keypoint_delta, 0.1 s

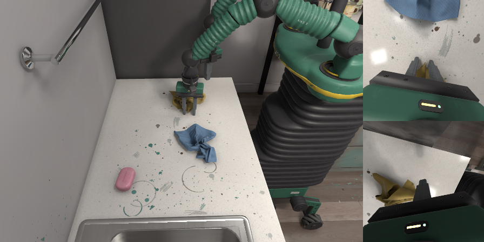R 125 659 1055, 0 100 0, 88 0 47, 0. L 34 720 864, 0 100 -1, -99 0 13, 32. Base. Camera 1642, 0 67 74, 100 0 0

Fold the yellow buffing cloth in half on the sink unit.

R500500500 L500502501506501499490501501 B500500500
